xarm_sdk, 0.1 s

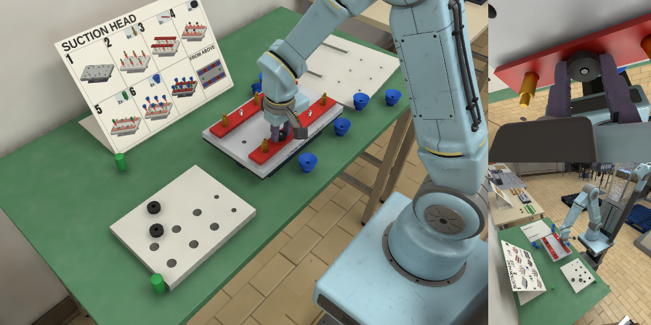R 447 14 105, 0 0 -100, -16 -99 0, 27. Base. Camera 31 583 769, 46 -50 -73, -74 -67 0
arm.set_servo_cartesian([447.5, 14.0, 104.8, 179.8, 0.0, -9.0])
arm.set_gripper_position(315)
base.move(0.0, 0.0, 0.0)

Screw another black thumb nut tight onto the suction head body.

arm.set_servo_cartesian([454.5, 11.4, 103.8, 180.0, 0.4, -36.4])
arm.set_gripper_position(2)
base.move(0.0, -0.1, 0.0)
